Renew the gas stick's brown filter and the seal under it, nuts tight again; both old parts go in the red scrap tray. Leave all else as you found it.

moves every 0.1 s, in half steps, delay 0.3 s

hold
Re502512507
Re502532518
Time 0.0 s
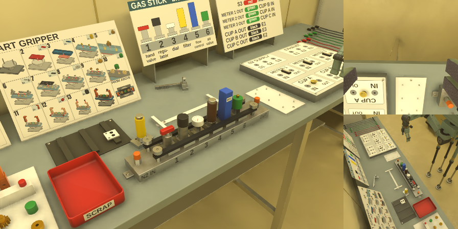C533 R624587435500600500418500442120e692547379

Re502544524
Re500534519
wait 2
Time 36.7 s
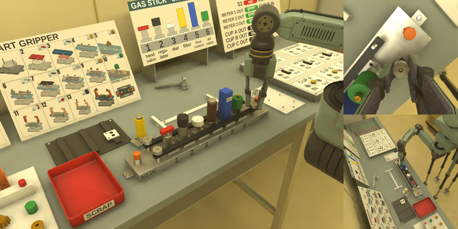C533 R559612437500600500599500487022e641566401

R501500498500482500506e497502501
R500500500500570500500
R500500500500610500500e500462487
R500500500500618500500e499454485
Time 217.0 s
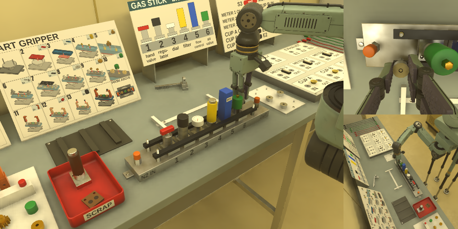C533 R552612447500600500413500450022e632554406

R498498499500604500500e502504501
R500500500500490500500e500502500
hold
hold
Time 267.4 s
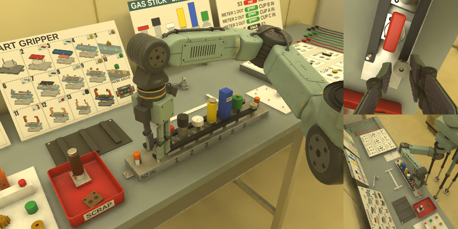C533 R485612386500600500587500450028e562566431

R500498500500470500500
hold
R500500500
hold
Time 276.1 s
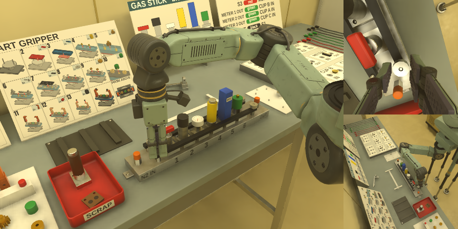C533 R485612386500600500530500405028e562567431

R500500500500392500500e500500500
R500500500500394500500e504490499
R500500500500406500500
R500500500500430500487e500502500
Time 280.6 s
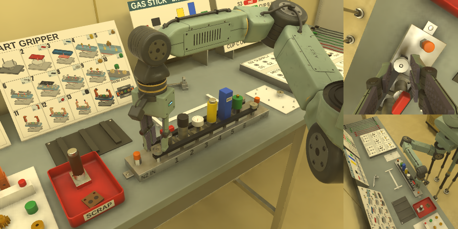C533 R486607386500600500411500546028e566550427

R592472575501468498500
R597478581501466498500e611518490
R595480580501466498500e614504477
R597482581501466498500e613494463
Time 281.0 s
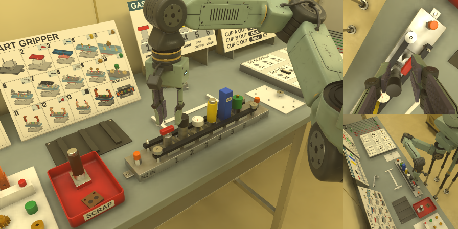C533 R496593395499600500406499533031e579550427

R601486582501466498500e613484451
R597490579501466498500e598494452
R600496584501466498500e589500451
R598502583501466498500e577498449
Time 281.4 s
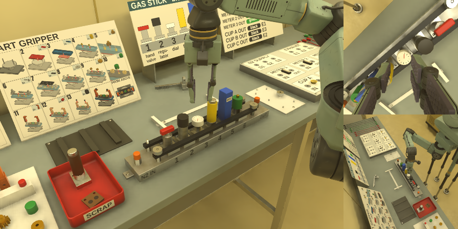C533 R518588412499600500400499508031e604553423

R597510581501466498500e568504452
R596520578501466498500e559504453
R592536577501466498500e552516461
R590550576503466499500e545514463
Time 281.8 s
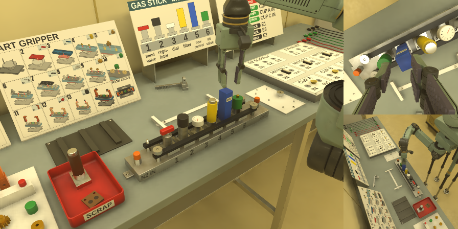C533 R539587430499600500402499482031e624552412

R588556575502466501500e538522471
R587554573501466498500e531538483
R587556573501466498500e526524481
R587558573503468499500e519514483
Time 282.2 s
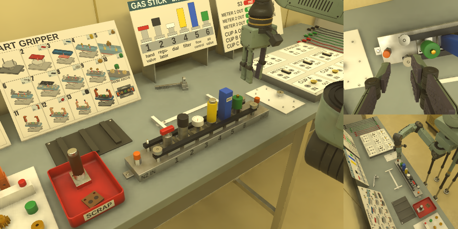C533 R560594447499600500410499457031e636555402

R584556570503468499500e516528491
R578558568502468501500e510538501
R562550553502474501500
R539534535503484499500
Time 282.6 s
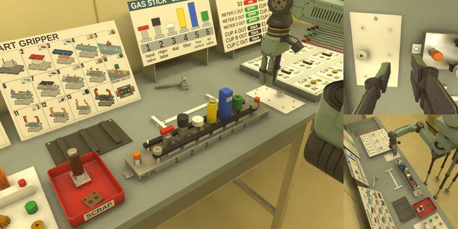C533 R579606463500600500423499436031e641561399

R519518517503492499500
hold
R499500502501500498500
hold
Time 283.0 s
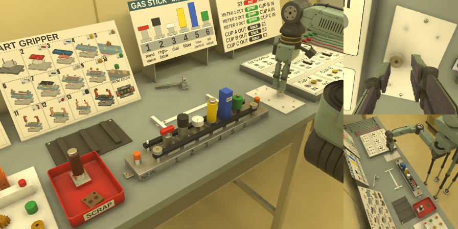C533 R594617474499600500437499423031e643568399

hold
R498514499
R498528499
R500532500
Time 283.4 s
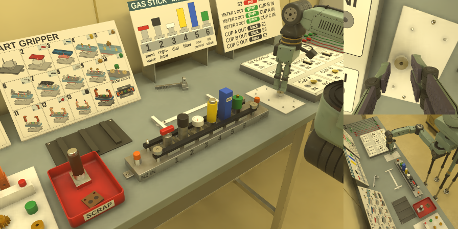C533 R594617475500600500437500422031e643568399

R500530500
R497518501e500502500
R499506502500500500484
hold
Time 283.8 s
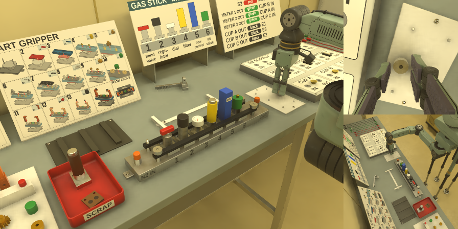C533 R594622475500600500437500422031e643571400

hold
hold
R500500500
hold
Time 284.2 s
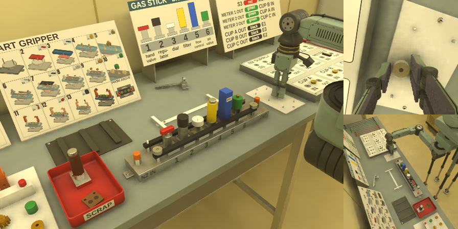C533 R594624475500600500437500422027e643571400

hold
R500500500500500500490
hold
hold
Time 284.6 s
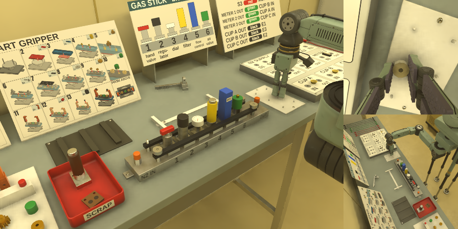C533 R594624475500600500437500422022e643571400

hold
hold
R498482499500498500500
R491464495500496500500
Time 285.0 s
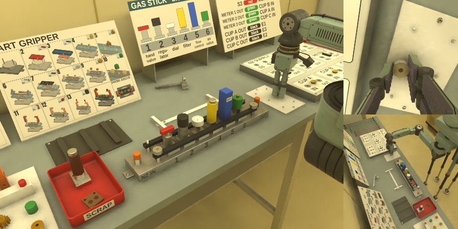C533 R594624475500600500437500422022e643571400

R472448482500488500500
R452438466500480500500
R434434453500474500500e489462502
R420436444500468500500e483458507
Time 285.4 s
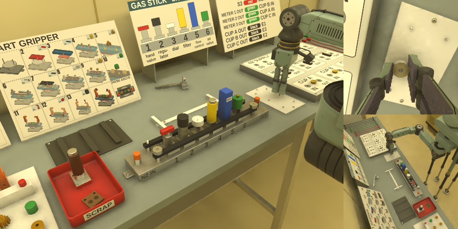C533 R592619474500600500439500420022e643570400

R413440440498468499500e478468514
R407444438497468501500e474472519
R407448438497468501500e469472523
R407448438500468500500e464470525
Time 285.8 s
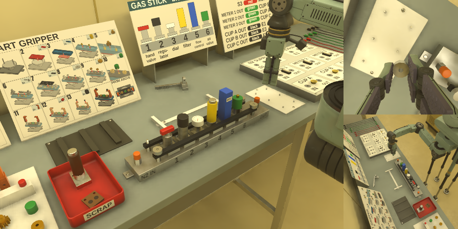C533 R577605463500600501458501409022e641562400

R409450438499468502500e457470527
R407452438497468501500e451470530
R402462434497466501500e443476535
R401478431500466500500e439478536
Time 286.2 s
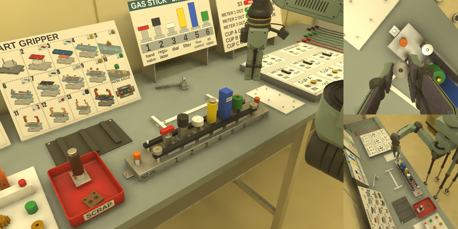C533 R556593450500600501481501402022e633555405

R397492430500468500500e432482537
R397498430499468502500e425486537
R399504433499468502500e420488535
R397508430499468502500e412488533
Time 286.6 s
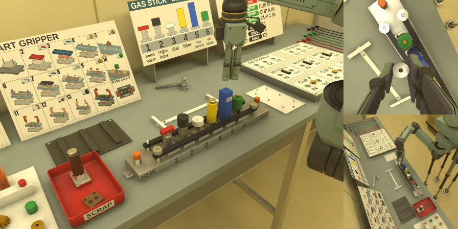C533 R535586435500600501506501400022e621549412

R401516431499468502500e409492530
R401520433499468502500e403496528
R401520433499468502500e397498521
R402522434499468502500e395500514
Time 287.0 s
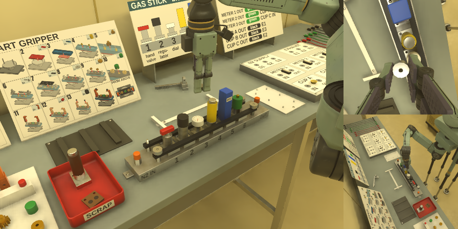C533 R512587419500600500531500405022e603546420

R404526435499468502500e395506510
R411534439499472502500e401512505
R434546458499480502500e428518505
R464556477499488502500e461524508
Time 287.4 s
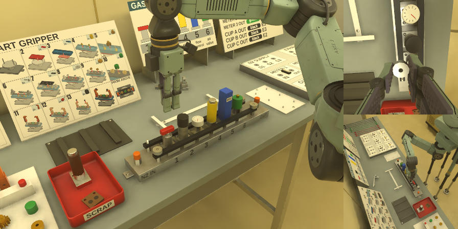C533 R490592405500600500553500415022e580545425

R486556493e486526510
R496548499e497522508
R500528500
hold
